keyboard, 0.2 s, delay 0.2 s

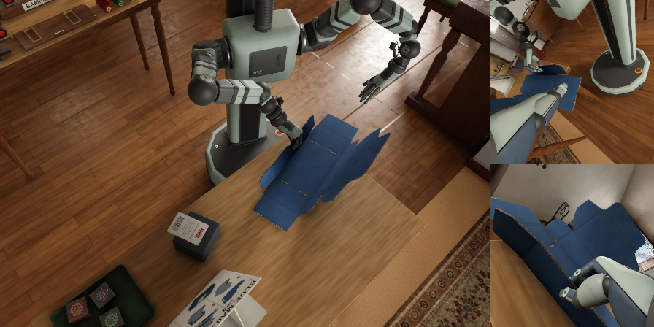R 204 1186 856, 17 98 -11, 82 -21 -53, 0, tips 13 31 104, 18 40 105, 3 40 105, -11 39 102. L 537 1105 1053, 24 97 10, 87 -26 42, 25, tips 46 -87 63, 23 -120 82, 4 -129 86, -15 -122 82. Base. Camera 2017, 1 84 54, 100 -1 0

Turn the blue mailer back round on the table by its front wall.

R> a3 f1 w4 e6 L> a17 f3 s9 e2 l1
